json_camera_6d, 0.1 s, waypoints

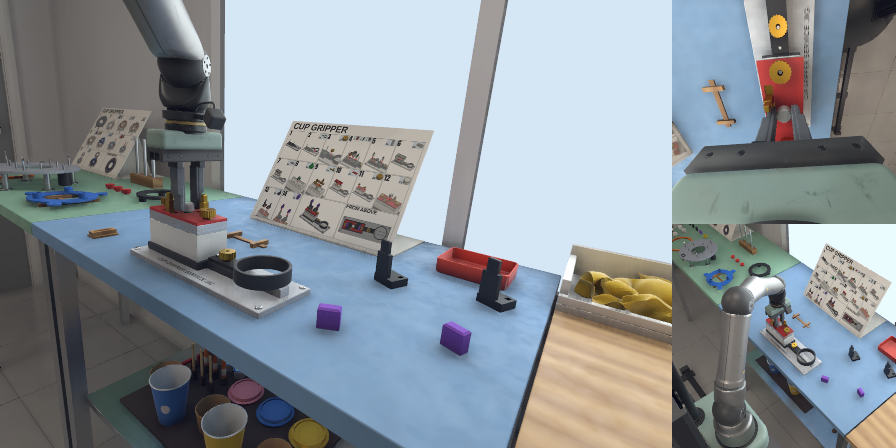R -257 -37 626, -8 96 25, -58 16 -80, 20. Base. Camera 246, 8 -97 -25
{"arm": {"position": [-0.257, -0.037, 0.626], "rotation": [0.811, 0.209, -0.547, -0.580, 0.160, -0.799], "gripper": 0.020}, "base": [0.000, 0.000, 0.000]}

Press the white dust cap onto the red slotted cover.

{"arm": {"position": [-0.257, -0.033, 0.627], "rotation": [0.811, 0.209, -0.547, -0.580, 0.160, -0.799], "gripper": 0.000}, "base": [0.000, 0.001, 0.000]}
